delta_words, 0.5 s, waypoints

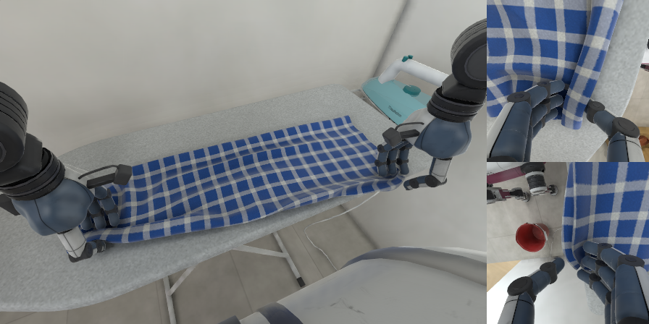R 320 353 273, 4 99 -9, -29 10 95, 25, tips 0 -14 145, 23 30 146, 0 29 147, -23 20 147. L -246 362 166, -1 100 3, 32 3 -95, 22, tips 0 26 144, 23 -14 146, 0 -14 147, -23 -22 146. Camera 1263, 0 75 66, 100 0 0

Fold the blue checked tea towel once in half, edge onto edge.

R away 1 open 41t500471500i500511501m500513500r500521499 L right 2 down 3 near 7 tipaway 0 open 55t500517501i500461498m500465498r500471499
